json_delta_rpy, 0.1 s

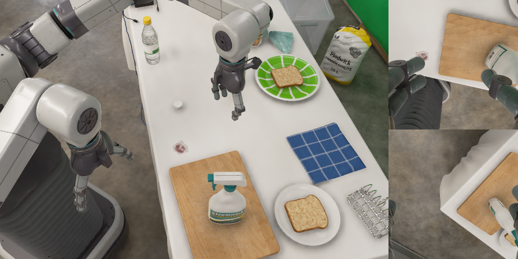R 486 64 375, 0 0 -100, 0 100 0, 126, tips 0 -75 146, 12 74 147, -12 74 147. L 597 416 333, 0 0 -100, 84 -55 0, 63, tips 0 41 146, 12 -40 147, -12 -40 147. Camera 843 -110 1046, -32 47 -82, 84 54 -2

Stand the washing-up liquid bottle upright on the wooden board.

{"left": {"position": {"x": -5.3, "y": 14.2, "z": -1.5}, "rotation": {"roll": 0.3, "pitch": 0.3, "yaw": 1.6}, "grip": 0.51}}
